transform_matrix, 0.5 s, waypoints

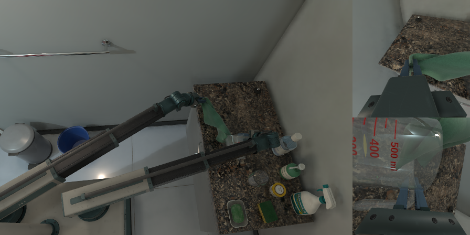R 325 -935 934, 42 25 -87, 90 -4 42, 12. L 545 -751 992, 32 -71 -63, -91 -42 1, 9. Camera -75 -442 2075, 43 -12 -90, -12 -99 7
right matrix: -0.070 0.904 0.421 0.325 0.967 -0.042 0.250 -0.935 0.243 0.425 -0.872 0.934; gripper: 0.012
left matrix: 0.273 -0.906 0.324 0.545 -0.568 -0.423 -0.706 -0.751 0.777 0.009 -0.630 0.992; gripper: 0.009

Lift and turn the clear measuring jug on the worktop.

right matrix: -0.112 0.868 0.483 0.317 0.957 -0.037 0.289 -0.909 0.268 0.495 -0.826 0.945; gripper: 0.000
left matrix: 0.275 -0.901 0.337 0.545 -0.575 -0.435 -0.693 -0.750 0.771 -0.003 -0.637 0.990; gripper: 0.004
